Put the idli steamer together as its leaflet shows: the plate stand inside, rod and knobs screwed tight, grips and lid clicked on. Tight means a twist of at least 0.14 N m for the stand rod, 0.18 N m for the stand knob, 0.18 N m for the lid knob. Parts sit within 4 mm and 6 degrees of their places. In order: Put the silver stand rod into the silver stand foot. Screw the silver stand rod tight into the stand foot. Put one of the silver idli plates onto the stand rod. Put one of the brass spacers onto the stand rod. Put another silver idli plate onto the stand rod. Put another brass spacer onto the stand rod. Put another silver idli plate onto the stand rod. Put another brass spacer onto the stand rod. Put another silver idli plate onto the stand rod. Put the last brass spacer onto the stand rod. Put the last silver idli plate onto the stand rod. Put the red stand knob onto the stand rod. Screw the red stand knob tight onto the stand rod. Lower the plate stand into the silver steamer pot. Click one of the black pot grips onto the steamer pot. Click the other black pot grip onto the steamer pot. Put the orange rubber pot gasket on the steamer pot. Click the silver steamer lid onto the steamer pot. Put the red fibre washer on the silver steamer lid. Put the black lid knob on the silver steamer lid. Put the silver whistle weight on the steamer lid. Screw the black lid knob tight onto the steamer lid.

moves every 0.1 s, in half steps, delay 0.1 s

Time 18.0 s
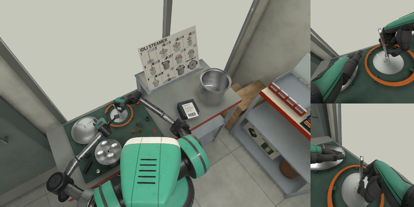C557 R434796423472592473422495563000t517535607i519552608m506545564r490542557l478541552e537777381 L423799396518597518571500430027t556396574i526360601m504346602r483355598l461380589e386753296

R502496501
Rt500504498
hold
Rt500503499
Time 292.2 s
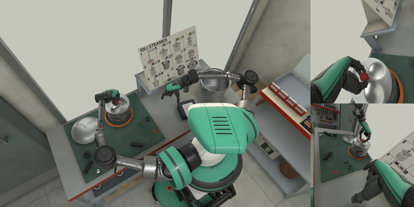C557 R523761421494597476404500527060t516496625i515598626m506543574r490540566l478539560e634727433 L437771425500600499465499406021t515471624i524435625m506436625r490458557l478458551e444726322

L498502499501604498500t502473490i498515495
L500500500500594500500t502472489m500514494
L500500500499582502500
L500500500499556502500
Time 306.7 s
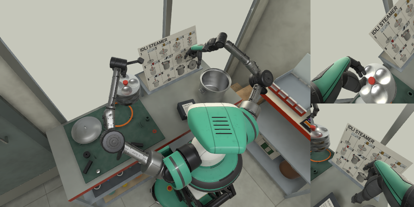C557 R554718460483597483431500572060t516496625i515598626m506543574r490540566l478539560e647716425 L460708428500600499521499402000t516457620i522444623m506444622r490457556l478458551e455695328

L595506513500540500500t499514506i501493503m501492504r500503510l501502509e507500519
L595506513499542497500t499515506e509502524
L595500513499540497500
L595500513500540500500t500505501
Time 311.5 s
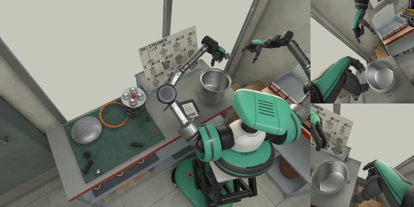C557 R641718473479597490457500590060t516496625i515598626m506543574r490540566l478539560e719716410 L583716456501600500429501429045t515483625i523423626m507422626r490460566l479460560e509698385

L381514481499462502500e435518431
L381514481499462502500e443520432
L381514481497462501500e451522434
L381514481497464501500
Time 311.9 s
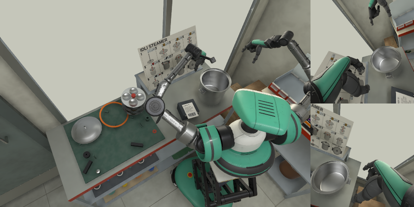C557 R642718473479597490457500590060t516496625i515598626m506543574r490540566l478539560e719716410 L558719452501600500452500412048t515485624i523421625m507421626r490460566l479460560e496703370

L381516481499464502500
L381514481499462502500
L381514481499462502500
L381514481500462500500e479522444
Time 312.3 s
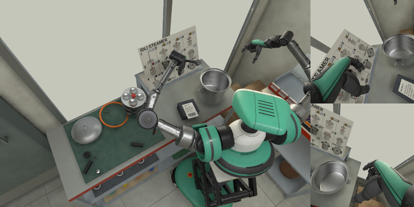C557 R642718473479597490457500590060t516496625i515598626m506543574r490540566l478539560e719716410 L532723448500600500478500403048t515485624i523421625m507421626r490460566l479460560e488710358

L381514481500462500500
L381512481499462502500
L381514481499464502500
L381516481499464502500
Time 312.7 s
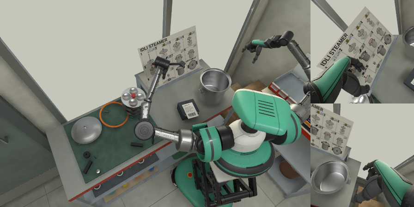C557 R642718473479597490457500590060t516496625i515598626m506543574r490540566l478539560e719716410 L510725445500600500502500400048t515485624i523421625m507421626r490460566l479460560e486714350

L381516481499462502500
L383518482499462502500
L385528483499464502500
L391544483499466502500
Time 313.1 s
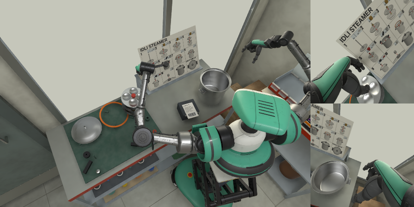C557 R642718473479597490457500590060t516496625i515598626m506543574r490540566l478539560e719716410 L484729441500600499529499404048t515485624i523421625m507421626r490460566l479460560e484719343

L407568486500470500500
L426588488500476500500
L451598491501484503500
L474596495501492503500
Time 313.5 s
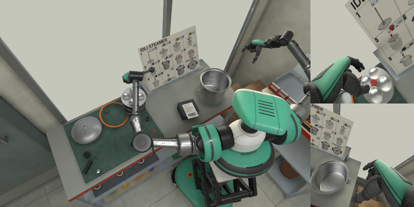C557 R641718473479597490457500590060t516496625i515598626m506543574r490540566l478539560e719716410 L465748438500600499549499413048t515485624i523421625m507421626r490460566l479460560e483727336

L490576498
L498552499
L502526501
hold
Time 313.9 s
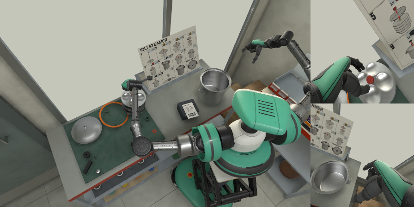C557 R642718473479597490457500590060t516496625i515598626m506543574r490540566l478539560e719716410 L464760437500600499550500413048t515485624i523421625m507421626r490460566l479460560e483729333

L500500500
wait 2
L505518498501498507500
L510538498502498514500
L510546498503500512500
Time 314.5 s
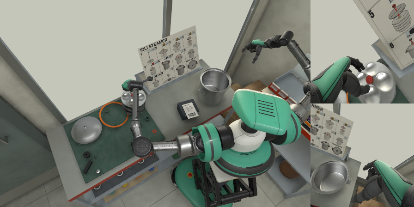C557 R642718473479597490457500590060t516496625i515598626m506543574r490540566l478539560e719716410 L464762437498600500550501413048t515485624i523421625m507421626r490460566l479460560e483730333

L504540500
L500524500501500503500
hold
hold
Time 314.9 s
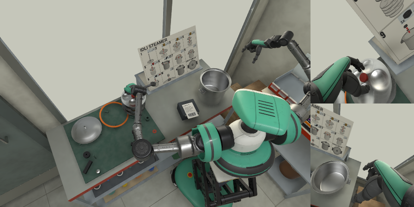C557 R642718473479597490457500590060t516496625i515598626m506543574r490540566l478539560e719716410 L465770437492600501550505413048t515485624i523421625m507421626r490460566l479460560e484731330

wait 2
Lt500496500i500503500m499504500
Lt500490500i500508500m499509500
Lt500487500i500512500m500513500
Lt500488500i500512500m500512500
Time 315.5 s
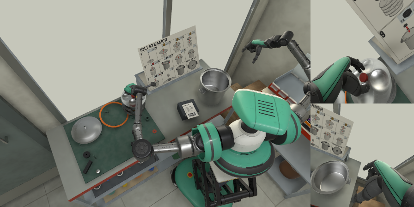C557 R642718473479597490457500590060t516496625i515598626m506543574r490540566l478539560e719716410 L465770437492600501550505413036t515478625i523427626m506427626r490460566l479460560e484731330

Lt501495499i500503500m500503499
Lt502483494i499507497m500508495r500500498l500500498
Lt504467486i498514495m499515492r500500497
Lt505460480i498519492m499521490r500500497l501500497
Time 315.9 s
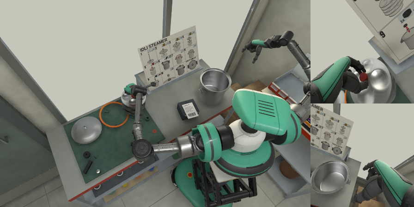C557 R642718473479597490457500590060t516496625i515598626m506543574r490540566l478539560e719716410 L465770437492600501550505413023t515472624i523434625m506433625r490460565l479460559e484731330

L500494500r500500497
L500490500501500498500t505461480i497521492m499523490r500500497l501500498
L498482499500500496500r500500497l500500498
L497474497498500495500r500500497l500500498
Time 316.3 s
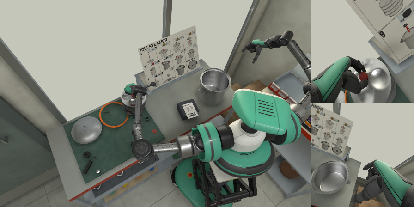C557 R641718473479597490457500590060t516496625i515598626m506543574r490540566l478539560e719716410 L465770437492600501550505413020t515469623i525435624m505434625r490460562l479460556e484731330

L499466493499500493500
L501458489500500491500t503464483i497518494m502519491r500499497l500499498
L504456486499500493500t502466485i497517495m502518492l500499498
L505462485498500495500t502468486i497516495m502517492l500499498
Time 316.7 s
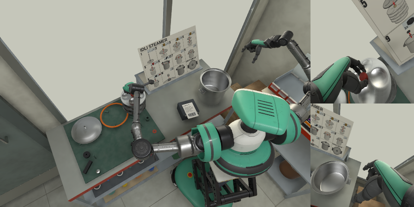C557 R641718473479597490457500590060t516496625i515598626m506543574r490540566l478539560e719716410 L464763436498600500550501413019t516470624i525435625m504435625r490459558l479460553e484730330

L503478488t501471488i497514495m501516493r500499499l500499498
L502488495t501474490i497512496m501514494
Lt500476491i497511496m500513494r500499499
Lt500478492i498510497m500512495r499499499
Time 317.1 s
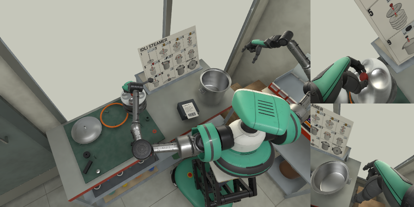C557 R641718473479597490457500590060t516496625i515598626m506543574r490540566l478539560e719716410 L465760434500600499550499413021t516471624i524435625m506434626r490458557l478459551e484730330

Lr499499499
Lt501475491i498511496m499513494
Lt502473490i498512496m499515494
Lt502471489i498513496m500516493
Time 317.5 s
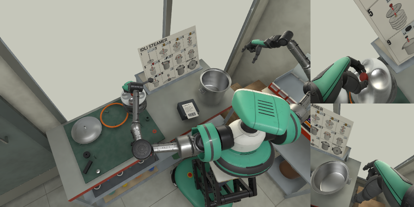C557 R641718473479597490457500590060t516496625i515598626m506543574r490540566l478539560e719716410 L465760434500600499550499413021t515471624i524435625m506434626r490457556l478458551e484730330

L503492499t502470487i498514495
hold
Lt502471488i497513495m499516493
hold
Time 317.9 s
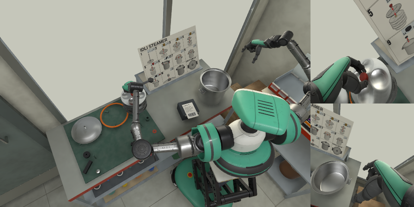C557 R641718473479597490457500590060t516496625i515598626m506543574r490540566l478539560e719716410 L465760434500600499550499413020t515471624i525436625m507434626r490457556l478458551e484730330

hold
L507486479
L513480457
L520472437
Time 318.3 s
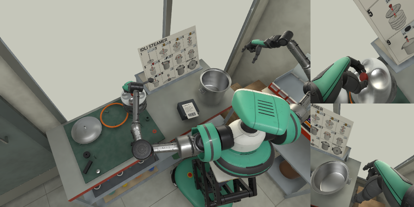C557 R641718473479597490457501590060t516496625i515598626m506543574r490540566l478539560e719716410 L465760433500600499550499413020t515471624i524436625m506434626r490457556l478458551e484731329

L528464425500504500500
L541458424500508500500e519528445
L557454434498514499500e515528458
L573452452498520499500
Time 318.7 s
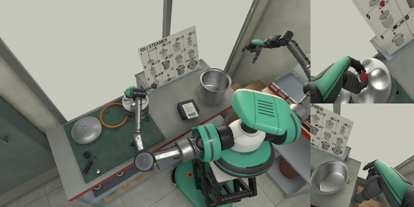C557 R641718473479597490457500590060t516496625i515598626m506543574r490540566l478539560e719716410 L471754418500600500548500412020t515471624i524436625m506434626r490457556l478458551e487735317

L584450470498524499500
L589450488499526497500
L592450500499528497500
L592452511498530499500
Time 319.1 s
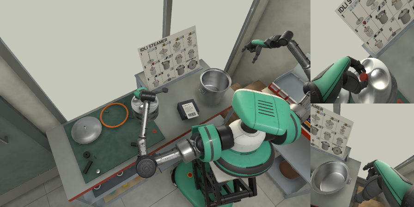C557 R641718473479597490457500590060t516496625i515598626m506543574r490540566l478539560e719716410 L490743411500600500531500405020t515471624i524436625m506434626r490457556l478458551e487736315

L590454519500530500500
L588454529500528500500
L586456537501526498500
L585458541499524497500
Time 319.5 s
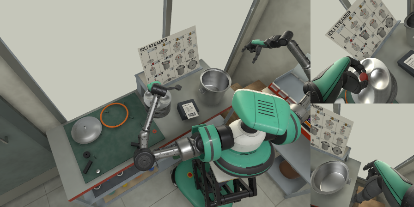C557 R641718473479597490457500590060t516496625i515598626m506543574r490540566l478539560e719716410 L506736415499600500513500401020t515471624i524436625m506434626r490457556l478458551e485732323

L584458543500524500500
L583458545500524500500
L581460544501524498500e505450566
L583464545501522498500e508454565
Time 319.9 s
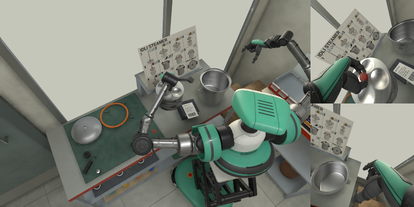C557 R641718473479597490457500590060t516496625i515598626m506543574r490540566l478539560e719716410 L524728424500600499495499400020t515471624i524436625m506434626r490457556l478458551e484722338

L584466543502520501500e513456568
L585472545500520500500e520458573
L585474545501520498500e525460571
L587478546501518498500e528462568
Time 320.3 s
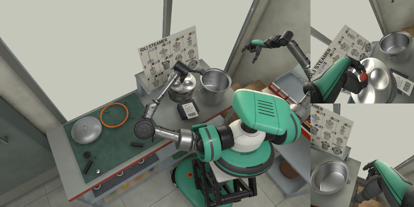C557 R641718473479597490457500590060t516496625i515598626m506543574r490540566l478539560e719716410 L541722434500600499479499402020t515470624i524436625m506434626r490457556l478458551e487712353

L587482544502516501500
L587486544502514501500
L587490544503512499500
L587494544501512498500e546476563
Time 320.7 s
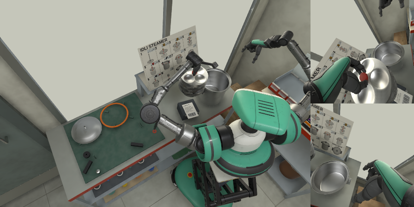C557 R641718473479597490457500590060t516496625i515598626m506543574r490540566l478539560e719716410 L562719445499600499466499406020t515470624i524436625m506434626r490457556l478458551e497704372

L587496544501512498500e551476561
L587496544503510499500e555478558
L587496544503510499500e561482559
L586496544500510500500e565486556
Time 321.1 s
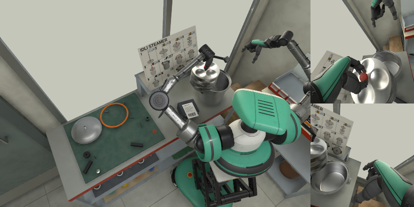C557 R641718473479597490457500590060t516496625i515598626m506543574r490540566l478539560e719716410 L579720454500600499459499409020t515470624i524436625m506434626r490457556l478458551e506700382

L583498545500510500500e565488550
L577496539503510499500t503471488i498513496m499517492e562490542
L565496532503508499500e555494534
L545494523503506499500e540496523
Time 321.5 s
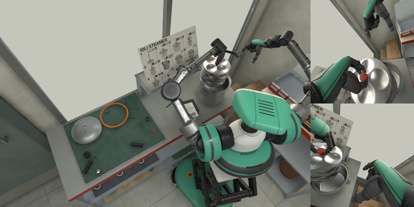C557 R642718473479597490457500590060t516496625i515598626m506543574r490540566l478539560e719716410 L597720463500600498452499412020t515470624i524436625m506434626r490457556l478458551e520697394

L528492515
L513494506
L503496499500500500500
L499494497
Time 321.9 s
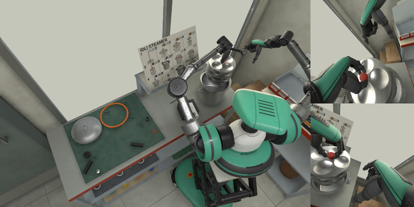C557 R642718473479597490457500590060t516496625i515598626m506543574r490540566l478539560e719716410 L604720467500600499450499414020t515470624i524436625m505434625r490457556l478458551e526697397

hold
hold
Lt502472489
hold
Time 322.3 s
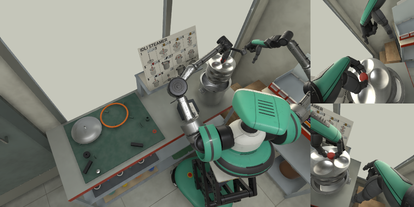C557 R642718473479597490457500590060t516496625i515598626m506543574r490540566l478539560e719716410 L604720467500600499450499414020t515470624i524436625m505434625r490457556l478458551e527697397

hold
hold
L499494497
hold
L499494497
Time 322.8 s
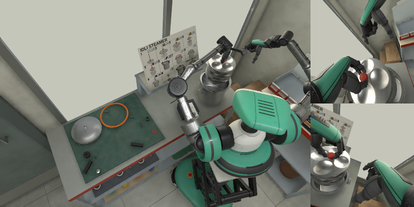C557 R642718473479597490457500590060t516496625i515598626m506543574r490540566l478539560e719716410 L604720467500600499450499414020t515470624i524436625m505434625r490457556l478458551e526697397

hold
L499494497
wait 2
L500508496502502501500
L502524492
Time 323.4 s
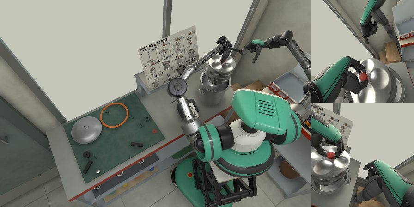C557 R642718473479597490457500590060t516496625i515598626m506543574r490540566l478539560e719716410 L604721467500600499450499414020t515470624i524436625m505434625r490457556l478458551e526697397

L501542494500502500500
L502550496
L501558498t501472489e486520502
L501558498e485518500
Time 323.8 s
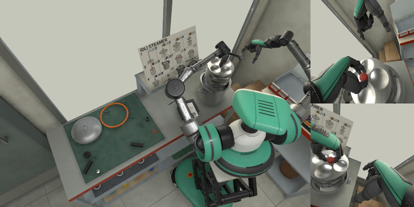C557 R642718473479597490457500590060t516496625i515598626m506543574r490540566l478539560e719716410 L604730466500600499448499414020t515470624i524436625m505434625r490457556l478458551e523701398

L499558497e487518500
L499558497
L501558498
L501558498
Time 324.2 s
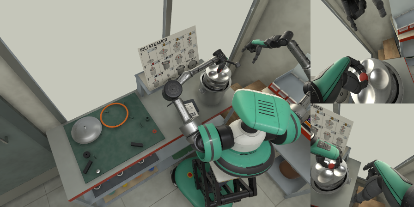C557 R642718473479597490457500590060t516496625i515598626m506543574r490540566l478539560e719716410 L604745466500600499448499414020t515470624i524436625m505434625r490457556l478458551e520707399

L501556498
L499556497e492520503
L499554497e493518501
L499550497e493518501
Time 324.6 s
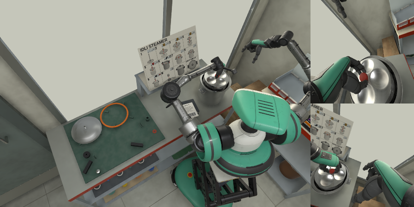C557 R642718473479597490457500590060t516496625i515598626m506543574r490540566l478539560e719716410 L604759466500600499448499414020t515470624i524436625m505434625r490457556l478458551e519712400

L501538498e497516503
L501522498e499508502
L501508498e498502499
Le500500500
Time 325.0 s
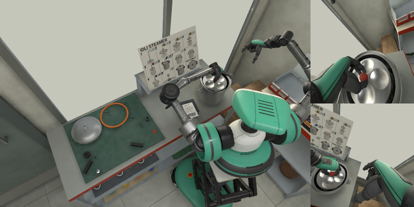C557 R642718473479597489457501590060t516496625i515598626m506543574r490540566l478539560e719716410 L604767466500600499448499414020t515470624i524436625m505434625r490457556l478458551e518714400

hold
hold
hold
L501494498
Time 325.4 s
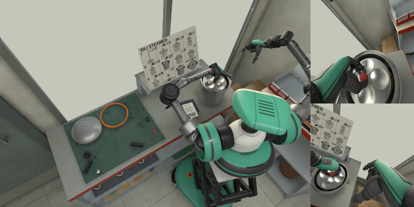C557 R642718473479597490457500590060t516496625i515598626m506543574r490540566l478539560e719716410 L604767466500600499448499414020t514470624i524436625m505434625r490457556l478458551e518714400

hold
hold
L501500498501500498500
L502504501
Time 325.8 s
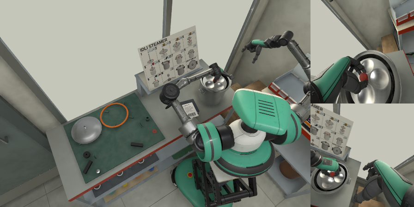C557 R642718473479597490457500590060t516496625i515598626m506543574r490540566l478539560e719716410 L604767466500600499448499414020t515470624i524436625m505434625r490457556l478458551e518714400

L502508501
L501510498
L501510498
L499508497
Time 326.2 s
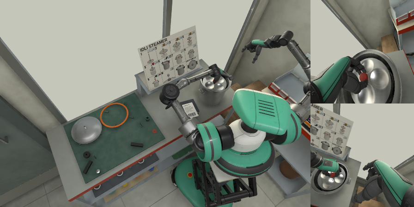C557 R642718473479597490457500590060t516496625i515598626m506543574r490540566l478539560e719716410 L604771466501600500448500414020t514470624i524436625m505434625r490457556l478458551e518716401

L501506498
L501506498
L501506498
hold
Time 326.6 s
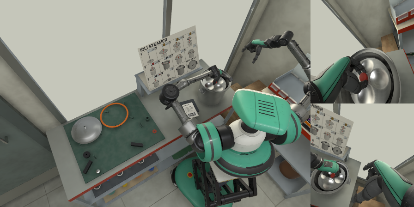C557 R641718473479597490457500590060t516496625i515598626m506543574r490540566l478539560e719716410 L604772466501600500448500414020t514471624i524436625m505434625r490457556l478458551e518717401

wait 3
Rt499496499i500504499 L500510500t500485495i499507498m501509496
Lt500501500i500501500m500501500
Li500499500m500499500
R496502498t500498500 L499504497t500501500i500498500m499498500
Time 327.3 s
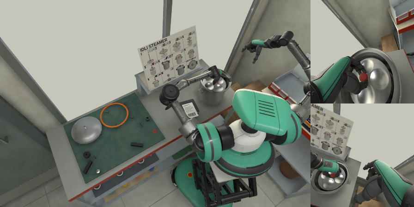C557 R642718472479597490457500590064t515493624i515601625m506543574r490540566l478539560e719716410 L604772466501600500448501414022t514472624i524436625m506434625r490457556l478458551e518717401

R480512491500496500500 L499476497t500501500i500497500m500498500e500482496
R456526480500492500500 L499442497500500500500t500502500i500497500m500497500
R432542467500486500500 L491414496t500508500i500491500m500492500r500500503l500501503
R414554456500482500500 L474408490501500498500t500510500i500490500m501491500r500501504
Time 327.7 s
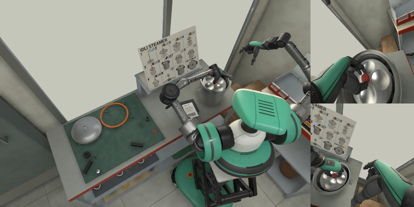C557 R637721471479597489455500589067t515491624i515602625m506543574r490540566l478539560e718717410 L605767466501600500448500414027t514474624i524433625m505431625r490457556l478458551e518714400

R405562452500482500500 L438440476499502497500t501508500m501494500r500502507l501502506e449484457
R403564451500482500500 L404478465495504496500
R401562452500482500500 L385498458495504496500r500500503l500500503
R401562452499480502500e465506533 L381502457495504496500r500500502l500500502
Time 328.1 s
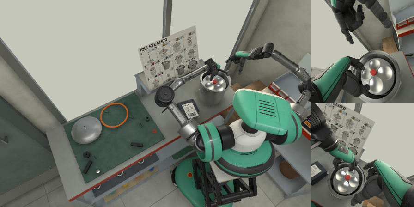C557 R618733461481597487443500582067t515491624i515602625m506543574r490540566l478539560e714719415 L593754462503600500447501415045t515484624i524423625m506423625r490459563l479461557e509711392

R403562451499480502500 L385502458495504496500r500500502
R405562452500482500500 L387502459494504495500e439526413
R404562454500482500500 L385500458495504496500r500500502l501500501e450522411
R403564451499480502500 L384500456495504498500e457524410
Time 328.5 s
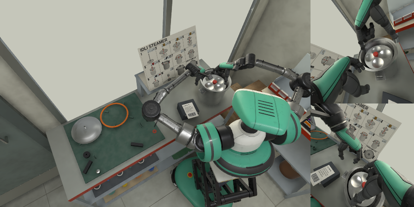C557 R597747451483597483432501573067t515491624i515602625m506543574r490540566l478539560e705720423 L568754453507600497445501416046t515484624i524423625m506423625r490459565l478461559e493718374

R403564451501480503500 L386502457495504498500e468526417
R404564454502482501500 L385502458494504495500e475522420
R404564454500482500500 L385502458494504495500
R404562454499482502500 L385500458495504496500
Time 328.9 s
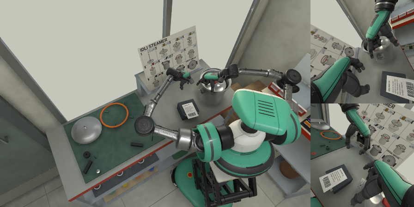C557 R577761440485597481422501563067t515491624i515602625m506543574r490540566l478539560e689723432 L544754444510599494443501418046t515484624i524423625m506423625r490459566l479461559e485723355

R404564454501482503500e410524518 L385500458495504496500
R404564454502482501500e408522513 L385500458495504498500
R408560456502482501500e407526506 L386500457495504498500
R416556462501484503500e417530499 L387502459495504496500
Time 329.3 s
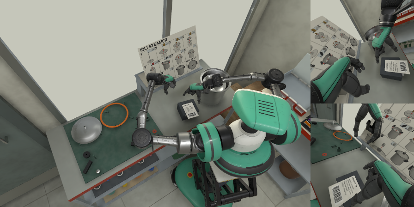C557 R556774430488597479414500551067t515491624i515602625m506543574r490540566l478539560e669728436 L520754435513599491441501419046t515484624i524423625m506423625r490459566l479461559e483727342

R436540471501488503500 L387500459495504496500
R458528481502492501500 L388502457494504495500
R482514492 L388500457495504496500
R496504500 L389502460495504498500
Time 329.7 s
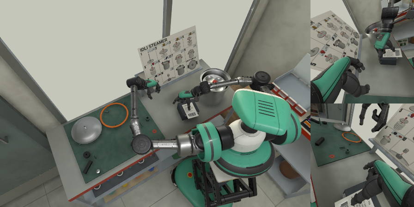C557 R542783422490597478409500542067t515491624i515602625m506543574r490540566l478539560e655733436 L496754426516598488439501421046t515484624i524423625m506423625r490459566l479461559e483728335

L390516461495504498500
L396534463495504498500
L409560467496504498500
L427582473496504498500
